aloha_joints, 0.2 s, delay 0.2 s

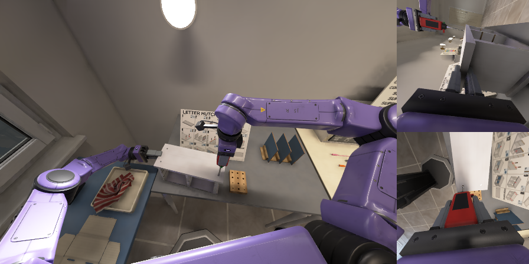R joints 118 53 77 129 76 107 -32, 368 -148 338, 0 0 -100, 95 -31 0, 46. L joints 76 27 50 47 61 -109 -7, 531 119 164, -24 -97 0, 0 0 -100, 16. Torso joints 847. Base. Head -10 48. Camera 127 -14 761, 66 -12 -74, -17 -98 0
[1.318, 0.476, 0.879, 0.815, 1.068, -1.908, -0.115, 0.17, 2.067, 0.922, 1.348, 2.244, 1.325, 1.859, -0.563, 0.49, 0.847, 0.000, 0.000, 0.000, -0.176, 0.839]

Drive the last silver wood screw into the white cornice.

[1.325, 0.482, 0.876, 0.828, 1.065, -1.901, -0.119, 0.00, 2.070, 0.922, 1.349, 2.244, 1.328, 1.862, -0.565, 0.38, 0.847, 0.000, 0.000, 0.000, -0.175, 0.839]
